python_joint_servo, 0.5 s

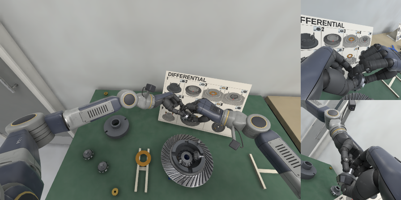R joints 81 51 -95 99 128 -45 -79, 466 -126 237, 31 63 -71, 34 62 70, 21, tips 15 22 124, 14 73 125, 6 44 68, -10 40 60, -21 39 55. L joints 32 64 -91 88 100 -27 30, 474 -109 247, -37 -78 -50, -90 43 0, 3, tips 14 -36 124, 15 -62 126, 6 -45 63, -10 -43 56, -22 -42 50. Torso joints 701. Base. Camera 113 3 711, 67 4 -74, 5 -100 0
right.servo_j([1.419, 0.891, -1.660, 1.722, 2.230, -0.790, -1.371])
right.gripper.move(0.021)
right.move_thumb(0.015, 0.022, 0.124)
right.move_index(0.014, 0.073, 0.125)
right.move_middle(0.006, 0.044, 0.068)
right.move_ring(-0.010, 0.040, 0.060)
right.move_little(-0.021, 0.039, 0.055)
left.servo_j([0.558, 1.113, -1.589, 1.535, 1.754, -0.478, 0.523])
left.gripper.move(0.003)
left.move_thumb(0.014, -0.036, 0.124)
left.move_index(0.015, -0.062, 0.126)
left.move_middle(0.006, -0.045, 0.063)
left.move_ring(-0.010, -0.043, 0.056)
left.move_little(-0.022, -0.042, 0.050)
torso.move(0.701)
base.move(0.000, 0.000, 0.000)

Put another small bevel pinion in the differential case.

right.servo_j([1.446, 0.908, -1.652, 1.742, 2.238, -0.808, -1.354])
right.gripper.move(0.006)
right.move_thumb(0.017, 0.050, 0.115)
right.move_index(0.019, 0.045, 0.116)
right.move_middle(0.006, 0.044, 0.064)
right.move_ring(-0.010, 0.041, 0.056)
right.move_little(-0.021, 0.040, 0.052)
left.servo_j([0.560, 1.114, -1.590, 1.537, 1.753, -0.478, 0.524])
left.gripper.move(0.019)
left.move_thumb(0.015, -0.023, 0.124)
left.move_index(0.015, -0.070, 0.126)
left.move_middle(0.006, -0.044, 0.067)
left.move_ring(-0.010, -0.042, 0.060)
left.move_little(-0.022, -0.041, 0.053)
